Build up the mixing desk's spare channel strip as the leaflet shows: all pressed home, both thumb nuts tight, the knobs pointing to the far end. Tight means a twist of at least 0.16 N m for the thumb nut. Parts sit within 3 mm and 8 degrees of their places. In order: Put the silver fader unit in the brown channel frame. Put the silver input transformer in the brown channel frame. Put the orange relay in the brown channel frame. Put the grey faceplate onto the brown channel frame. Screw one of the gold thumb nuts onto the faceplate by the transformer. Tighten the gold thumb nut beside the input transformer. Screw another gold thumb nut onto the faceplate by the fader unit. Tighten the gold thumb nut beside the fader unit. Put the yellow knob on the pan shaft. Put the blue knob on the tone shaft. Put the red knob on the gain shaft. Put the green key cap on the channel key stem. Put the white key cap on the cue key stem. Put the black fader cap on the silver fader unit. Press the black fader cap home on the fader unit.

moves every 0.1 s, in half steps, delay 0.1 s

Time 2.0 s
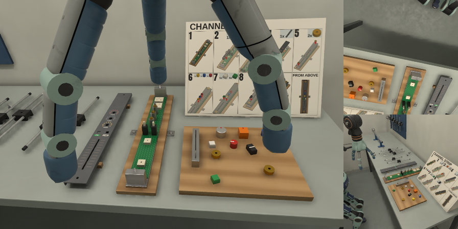C534 R497527282500600500408500539142t500418647i571541647m429541647e431438232

hold
B504500500
B516500500
B531500500
B544500501
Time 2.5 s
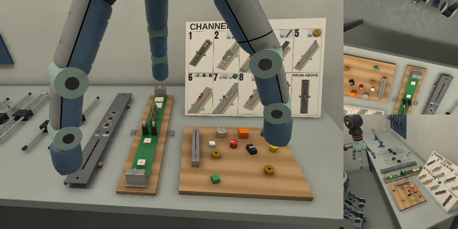C534 R499527287500600501408500539142t500418647i571541647m429541647e433438238

B554500501
B559500501
B558500501
B552500501
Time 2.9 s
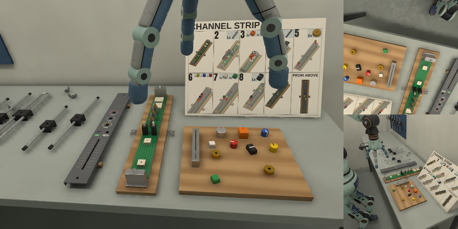C534 R507528308500600500408500539142t500418647i571541647m429541647e440438254

B544500500
B530500500
B516500500
hold
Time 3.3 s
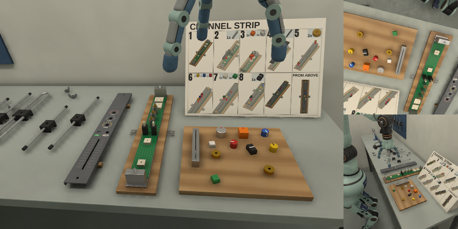C534 R514528325500600500408500539142t500418647i571541647m429541647e448438274

hold
hold
hold
hold
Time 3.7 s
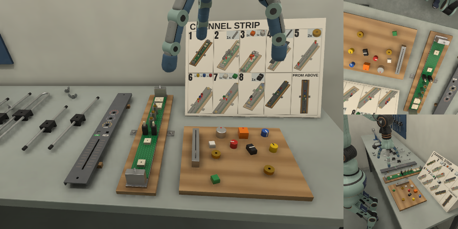C534 R514527323500600500408500539142t500418647i571541647m429541647e448438273

hold
hold
R498514508500498500500t500507500i494497500m506497500
R496530518500494500500t500512500i490494500m510494500
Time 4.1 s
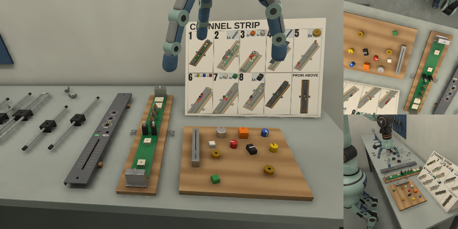C534 R514528324500600500408500538142t500420647i569540647m431540647e449438273

R495550528500490500500t500511500i490494500m510494500
R495562535500490500500t500509499i491495499m509495499
R493566541500490500500t500506500i491495500m509495500
R492566543502488499500t500505500i490495500m510495500
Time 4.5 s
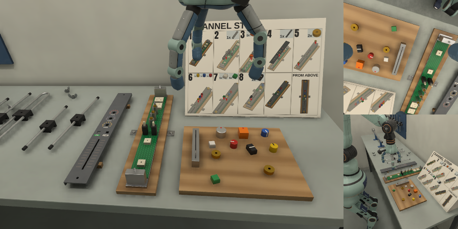C534 R512541331500600499405500531114t500434647i556532647m444532647e455439279

R492566543502488499500t500505500i490494500m510494500
R495564540500488500500t500507500i490494500m510494500
R495558535500490500500t500508500i490494500m510494500
R496548530503490501500t500508500i490494500m510494500
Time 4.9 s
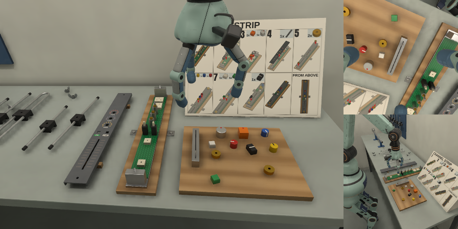C534 R511553339500600499403500524094t500440647i546526647m454526647e461441286

R496534521t500508500i490494500m510494500
R495522512502496499500t500508500i490494500m510494500
R497512506t500509500i490494500m510494500
Rt500511500i495497500m505497500
